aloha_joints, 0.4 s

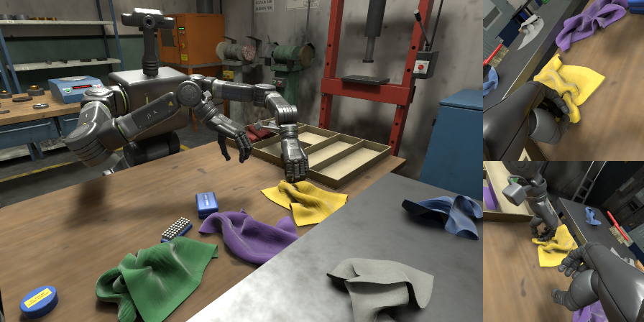R joints 91 30 -62 94 65 -75 24, 602 -56 931, 7 6 -100, 82 57 9, 30, tips 15 24 124, 21 70 125, 4 69 125, -13 70 122, -28 73 110. L joints 95 29 -87 69 84 -49 2, 688 106 816, 4 -3 -100, -79 61 -5, 2, tips 17 -46 118, 21 -63 123, 4 -64 123, -13 -66 122, -28 -68 109. Torso joints 170. Base. Camera 1161 -597 1272, -64 65 -42, 72 70 -2
[1.667, 0.506, -1.518, 1.196, 1.463, -0.852, 0.040, 0.02, 0.017, -0.046, 0.118, 0.021, -0.063, 0.123, 0.004, -0.064, 0.123, -0.013, -0.066, 0.122, -0.028, -0.068, 0.109, 1.580, 0.516, -1.074, 1.634, 1.134, -1.309, 0.420, 0.32, 0.015, 0.024, 0.124, 0.021, 0.070, 0.125, 0.004, 0.069, 0.125, -0.013, 0.070, 0.122, -0.028, 0.073, 0.110, 0.170, 0.000, 0.000, 0.000]

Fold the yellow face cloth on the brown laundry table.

[1.660, 0.502, -1.517, 1.189, 1.461, -0.844, 0.037, 0.00, 0.018, -0.058, 0.114, 0.020, -0.050, 0.121, 0.004, -0.058, 0.122, -0.013, -0.061, 0.122, -0.027, -0.063, 0.109, 1.581, 0.516, -1.073, 1.632, 1.134, -1.310, 0.419, 0.32, 0.015, 0.025, 0.124, 0.021, 0.070, 0.125, 0.004, 0.069, 0.125, -0.013, 0.070, 0.122, -0.028, 0.073, 0.110, 0.169, 0.000, 0.000, 0.000]
